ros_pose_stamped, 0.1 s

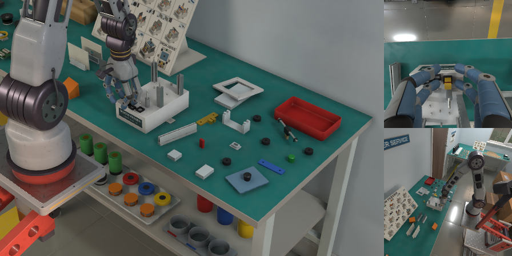R 648 60 83, 0 0 -100, 2 100 0, 25, tips 18 -21 147, 18 21 147, -18 21 147, -18 -25 147. Base. Camera -389 -1053 1100, 62 51 -59, 64 -76 2
pose: {position: {x: 0.6480, y: 0.0604, z: 0.0834}, orientation: {x: 0.010, y: 1.000, z: 0.002, w: 0.000}}
gripper: {position: 0.0253}
thumb: {thumb_x: 0.0184, thumb_y: -0.0206, thumb_z: 0.1469}
index: {index_x: 0.0184, index_y: 0.0206, index_z: 0.1466}
middle: {middle_x: -0.0184, middle_y: 0.0212, middle_z: 0.1465}
ring: {ring_x: -0.0184, ring_y: -0.0245, ring_z: 0.1473}
base: {forward: 0.0000, left: 0.0000, turn_left: 0.000}

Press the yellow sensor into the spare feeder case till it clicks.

pose: {position: {x: 0.6480, y: 0.0604, z: 0.0835}, orientation: {x: 0.010, y: 1.000, z: 0.002, w: 0.000}}
gripper: {position: 0.0256}
thumb: {thumb_x: 0.0184, thumb_y: -0.0214, thumb_z: 0.1469}
index: {index_x: 0.0184, index_y: 0.0207, index_z: 0.1469}
middle: {middle_x: -0.0184, middle_y: 0.0215, middle_z: 0.1470}
ring: {ring_x: -0.0184, ring_y: -0.0207, ring_z: 0.1465}
base: {forward: 0.0000, left: 0.0003, turn_left: 0.000}
